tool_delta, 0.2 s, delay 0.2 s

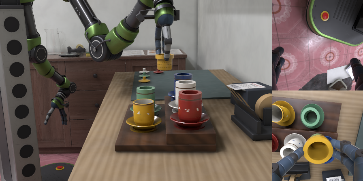R 84 126 1001, 0 100 1, -10 -1 99, 49, tips 0 -33 145, 12 33 146, -12 34 146. L -509 629 1858, -15 95 -26, -55 -30 -78, 126, tips 0 75 145, 12 -74 147, -12 -74 147. Base. Camera 1114, -1 23 97, 100 3 0

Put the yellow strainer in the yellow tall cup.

R559408502501500522485t500513497i500489498m500488498 B500500500
